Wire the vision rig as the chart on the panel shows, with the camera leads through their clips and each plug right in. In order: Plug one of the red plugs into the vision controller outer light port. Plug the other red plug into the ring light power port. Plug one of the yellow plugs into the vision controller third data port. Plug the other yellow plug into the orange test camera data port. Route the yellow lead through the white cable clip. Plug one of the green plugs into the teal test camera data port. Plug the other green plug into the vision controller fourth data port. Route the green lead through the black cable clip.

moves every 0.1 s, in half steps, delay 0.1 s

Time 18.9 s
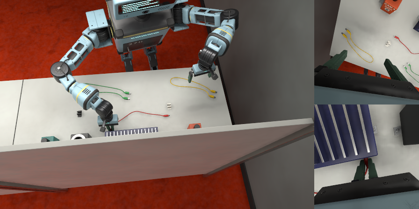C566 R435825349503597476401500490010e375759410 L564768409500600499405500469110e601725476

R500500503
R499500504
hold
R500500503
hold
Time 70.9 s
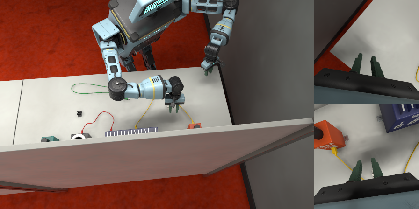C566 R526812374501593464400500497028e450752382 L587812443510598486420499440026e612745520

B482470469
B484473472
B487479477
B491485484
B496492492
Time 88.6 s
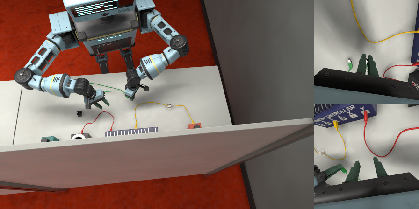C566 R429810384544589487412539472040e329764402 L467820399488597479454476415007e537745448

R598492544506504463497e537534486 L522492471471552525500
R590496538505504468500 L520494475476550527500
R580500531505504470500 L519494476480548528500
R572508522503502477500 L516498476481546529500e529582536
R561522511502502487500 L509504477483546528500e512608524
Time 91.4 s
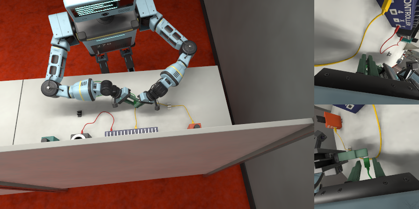C566 R472822395574566488433571477033e354785398 L472820387433571478433429478007e551774463

hold
hold
R501498501
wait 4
R501498501
hold
hold
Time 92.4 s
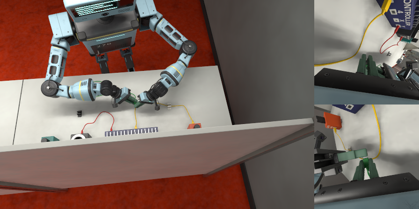C566 R472821394574566488433571477014e354785398 L473820387433571478433429478007e551774463

R501498501 L500502500500500500519
hold
hold
hold
L504494501
L511486503
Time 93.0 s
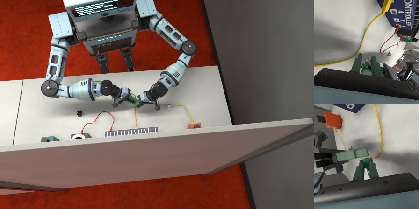C566 R472821395574566489433571477014e354785398 L473821387433571478433429478026e551775463

R492500497499500501500 L524476507
R480500494497502506500 L534468512500500497500
R456498484497504511500 L539470515500498489500
R425496472496506518500 L541476519503496480500
R401494465493508524500e436454503 L537486520505496476500
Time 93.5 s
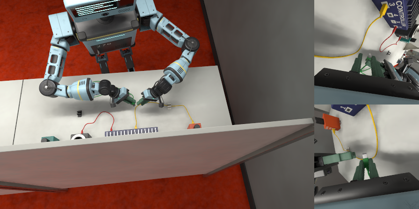C566 R467821393571569486430567476014e351783398 L480814389435573478430432478026e555770467

R394494463491508525500e435452508 L531494517505498473500
R394494463493508527500 L528500517505498473500
R393496462494508528500 L528502517505496473500
R393494462494508528500 L525500517505498473500
R393494462494508528500 L525500517503498472500
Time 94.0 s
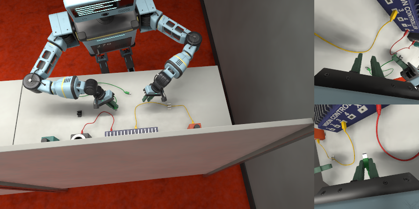C566 R438819383552582476415547478014e333772401 L489812394456587479417451473026e557762469

R393494462495508527500 L524500516502498473500
R393492462495508527500e450468526 L525500517503498475500
R393492462494508528500e454470528 L527500516503498472500e496470493
R392492463494508528500e459478529 L525500517503500472500
R393492462495508527500e457482531 L525500517503500472500
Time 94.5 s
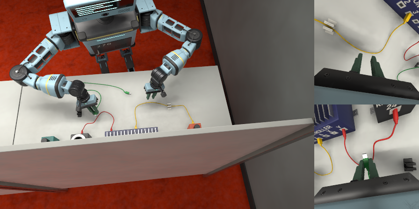C566 R409817373527591469404523483014e319764408 L496812399480596481408475470026e557755468

R397494461498508524500e467486526 L525500517505500473500
R404498456498508521500e467492526 L522498514505500476500
R412502449497506517500e471494525 L518496510502500482500
R420510444497504511500 L513500507500500489500
R429514441 L506500503500500494500
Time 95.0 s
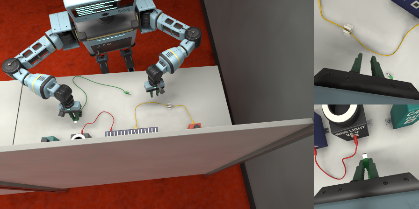C566 R381816361506594465401502489014e310761416 L502812403503599483405497469026e555749466

R441514446
R458510457
R475506474
R490502490
hold
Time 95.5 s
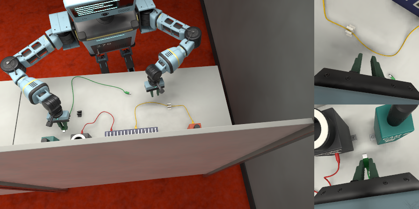C566 R367819349504594465401500490014e307761419 L503812403505598483405500469026e555749466

hold
R489504497
R475508494
R459514495
R449516494
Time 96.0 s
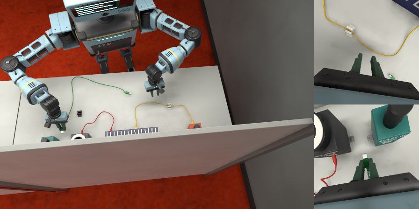C566 R364820348504593465401500490014e306762420 L503812403505598483405500469026e555749466

R444518494
R444518491
R455514488
R466510485
R480506483
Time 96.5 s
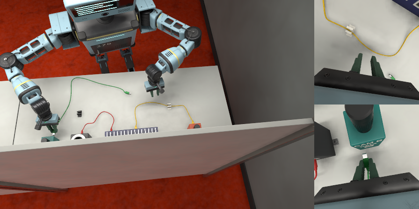C566 R350825346504593465401500490014e301762426 L502812404505598483405500469026e555749466

R493502482
R502500482
R502500484
R502500487
R502500490499500501500
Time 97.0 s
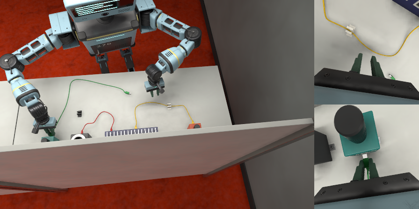C566 R347826341504594465401500490014e303763424 L503812403505598483405500469026e555749466

hold
hold
R503496489
R504496482
R506498477
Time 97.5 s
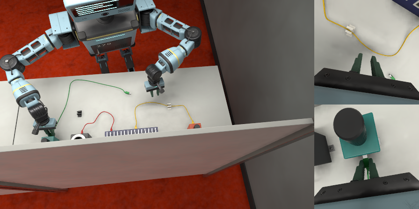C566 R347826340503594465401499490014e304763422 L502812404505598483405500469026e555749466

R507498476e510494487
hold
hold
hold
R504498496
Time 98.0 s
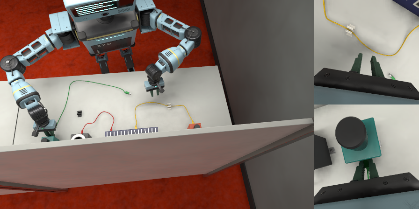C566 R348826338503594466400499490014e305762420 L502812404505598483405500469026e555749466

R504498504
R504498504
hold
R504496504
hold
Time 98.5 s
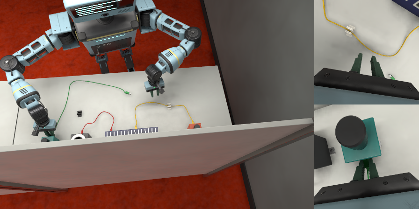C566 R348826338503593464400499490014e304762421 L503812403505599484405500469026e555749466

R504496504501500499514
hold
hold
hold
R500502500
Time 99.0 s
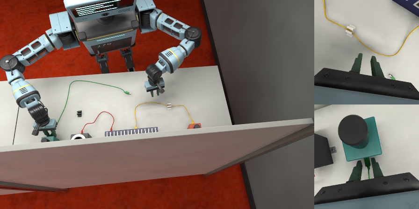C566 R348826339503594465400500490028e304762422 L503812404505598483405500469026e555749466

hold
hold
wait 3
R499502499
hold
hold
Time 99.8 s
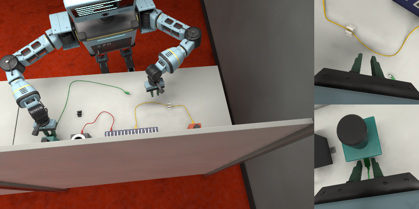C566 R348826339503594465400500490028e304762422 L503812404505598483405500469026e555749466

hold
R498486507 L513500504
R498470516 L530500510
R505452528500498500500 L548500518
R515444538500494500500 L559500521
R538456547503488500500 L565500521
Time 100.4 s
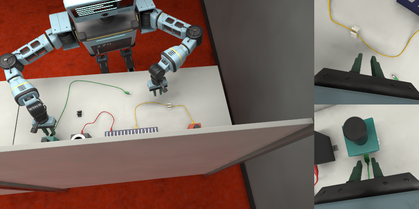C566 R348820342504594465401500490028e302761424 L509812406505598483405500469026e558750470

R563476553507480502500 L565500521
R580492553508476503500 L566500522e525500554
R587500552507476502500 L565500521e519496548
R591504553507474502500 L565500521
R590506555508474503500 L562502521
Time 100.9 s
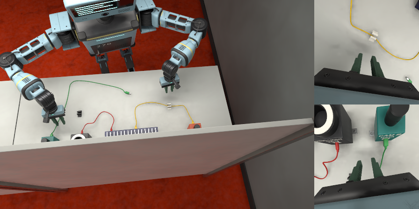C566 R366814356508595470404500472028e303759423 L527812411505598483405500469026e566750485

R591506556508474503500 L552500516
R590506555508474503500e543496458 L538500510
R588504553508472503500 L520500506
R588504553507474504500
R587504555507474504500
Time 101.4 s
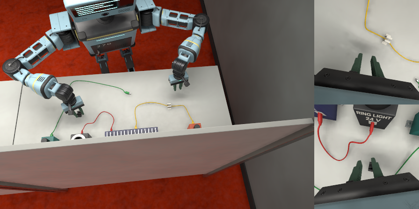C566 R391815371512597480414500448028e314759412 L539812415505598483405500469026e569752494

R588504553507474504500
R590504555507474504500e574498456
R590504555507474504500e580496459
R587504555506474506500e585498461
R586506553506474506500
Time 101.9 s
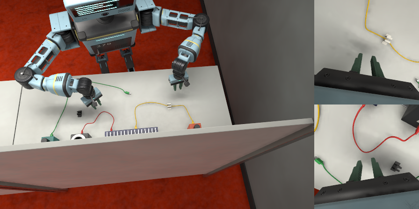C566 R415816386511599489430500429028e333760400 L539812415505598483405500469026e568752494

R588504553506474506500
R588502553506474506500
R587504555504472507500
R586504553504474507500
R586504553504474507500
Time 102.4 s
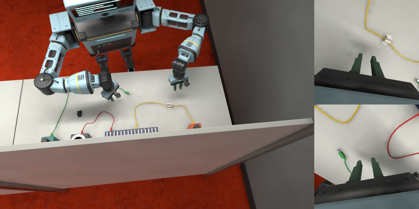C566 R440817401506600496450500413028e360761392 L539812415505598484405500469026e568752494

R584506552503474506500
R572518545503478506500
R558530536501482504500
R537534520501490501500
R515530507500496500500
